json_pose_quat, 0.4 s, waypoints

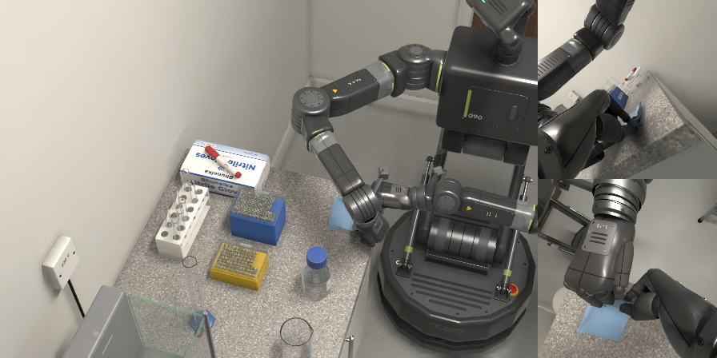R 436 -259 23, -41 -53 -74, 0 81 -59, 0, tips 14 39 125, 16 53 126, 6 45 63, -10 43 56, -22 42 51. L 384 -262 24, 16 -57 -81, 1 82 -58, 0, tips 15 -39 125, 16 -53 126, 7 -45 63, -10 -43 56, -22 -42 51. Camera 1657 -26 1650, -61 -24 -76, -32 95 -4
{"right": {"position": [0.436, -0.259, 0.023], "rotation": [0.200, -0.068, -0.929, 0.302], "gripper": 0.000, "thumb": [0.014, 0.039, 0.125], "index": [0.016, 0.053, 0.126], "middle": [0.006, 0.045, 0.063], "ring": [-0.010, 0.043, 0.056], "little": [-0.022, 0.042, 0.051]}, "left": {"position": [0.384, -0.262, 0.024], "rotation": [0.077, -0.021, 0.950, -0.302], "gripper": 0.000, "thumb": [0.015, -0.039, 0.125], "index": [0.016, -0.053, 0.126], "middle": [0.007, -0.045, 0.063], "ring": [-0.010, -0.043, 0.056], "little": [-0.022, -0.042, 0.051]}}

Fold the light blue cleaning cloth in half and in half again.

{"right": {"position": [0.436, -0.259, 0.025], "thumb": [0.015, 0.032, 0.124], "index": [0.016, 0.061, 0.125], "middle": [0.006, 0.044, 0.071], "ring": [-0.010, 0.041, 0.062], "little": [-0.021, 0.040, 0.055]}, "left": {"position": [0.384, -0.262, 0.026], "thumb": [0.015, -0.032, 0.124], "index": [0.016, -0.061, 0.125], "middle": [0.007, -0.044, 0.070], "ring": [-0.010, -0.041, 0.062], "little": [-0.021, -0.040, 0.056]}}
